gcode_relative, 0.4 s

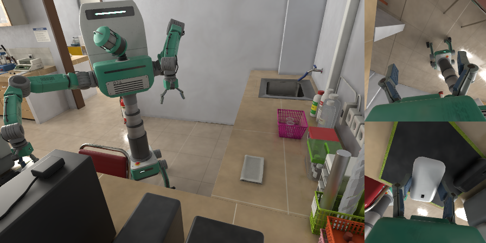R 485 -628 68, 0 1 -100, -36 -93 -1, 57. L 521 179 274, 0 0 -100, 0 -100 0, 116. Base. Camera 1655 -181 766, -83 30 -47, 37 92 -7

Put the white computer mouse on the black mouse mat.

T1 G91 G1 X-0.1 Y-4.1 Z-40.6 A-0.2 B0.3 C-0.7 S50.8
